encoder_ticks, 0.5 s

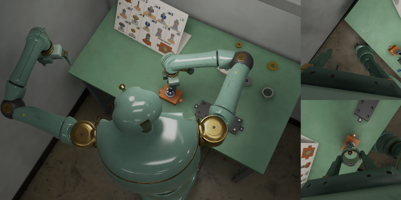R joints 92 31 -101 118 113 -96 19, 358 -94 1058, 0 0 -100, -99 -15 0, 57. L joints 106 74 -82 103 153 -140 85, 394 420 1250, 0 0 -100, 0 -100 0, 110. Torso joints 449. Base. Camera -265 -117 2548, 34 8 -94, 0 -100 -9
3093,2396,895,3393,3331,957,2260,57,3257,2891,1112,3225,3789,449,3020,110,449,0,0,2048

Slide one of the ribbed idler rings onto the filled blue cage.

3009,2351,875,3325,3230,999,2239,47,3257,2892,1112,3225,3789,450,3019,110,449,0,0,2048
